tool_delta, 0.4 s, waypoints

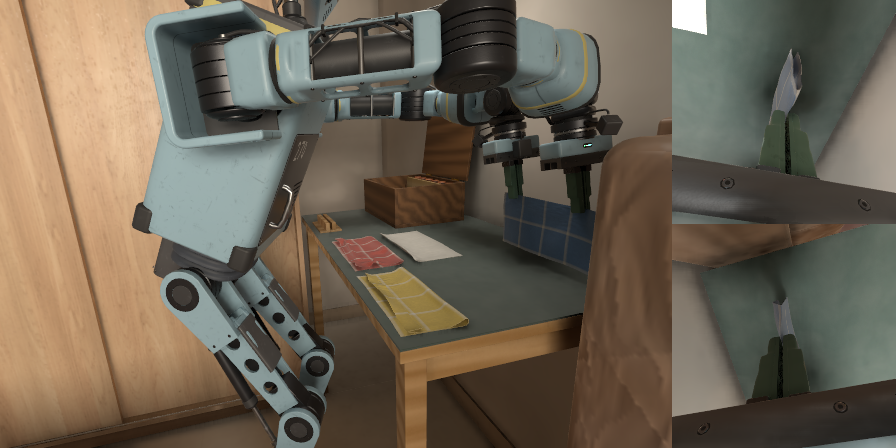R 437 150 632, 10 99 -14, -97 6 -23, 2. L 397 149 791, 9 99 -15, 97 -6 23, 2. Base. Camera 1073, -1 24 97, 100 6 0

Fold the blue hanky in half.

R434487487508496500498 L567512485493504501498 B500500500
